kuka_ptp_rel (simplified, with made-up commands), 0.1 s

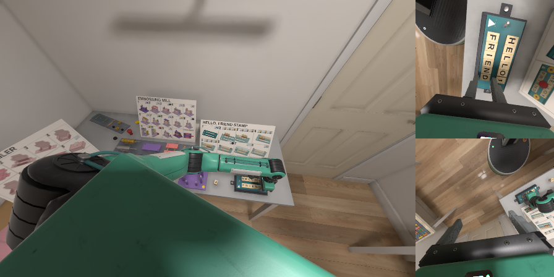R joints 48 77 -25 127 -83 114 -134, 406 -412 494, 0 0 -100, 0 100 0, 110. L joints 41 1 -74 73 41 -86 -3, 500 -96 57, -1 -1 -100, 93 36 -2, 29. Torso joints 841. Base. Head 29 52. Camera 121 33 826, 54 30 -78, 48 -88 0

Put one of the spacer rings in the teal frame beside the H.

L: PTP_REL {A1 0.39, A2 1.25, A3 0.65, A4 3.24, A5 0.57, A6 -2.15, A7 0.81}
